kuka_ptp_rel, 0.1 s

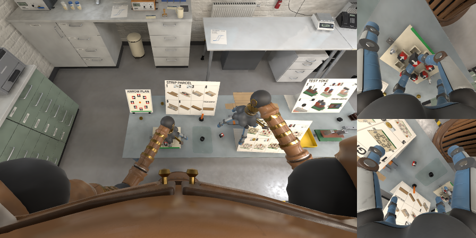R joints -83 -41 72 123 40 -104 -63, 461 -365 296, 0 0 -100, 0 100 0, 195, tips 0 -110 179, 109 0 179, 0 109 179, -109 0 179. L joints -29 -6 3 96 0 -90 29, 444 60 86, 0 0 -100, -100 -5 0, 18, tips 0 19 177, 122 0 175, 0 -19 178, -118 0 177. Torso joints 742. Base. Head 0 63. Camera 98 -3 1106, 45 0 -89, 0 -100 0

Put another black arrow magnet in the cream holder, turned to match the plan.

L: PTP_REL {A1 -0.05, A2 0.21, A3 -0.09, A4 -1.08, A5 -0.14, A6 0.71, A7 -0.27}
L: GRIP(2.9)
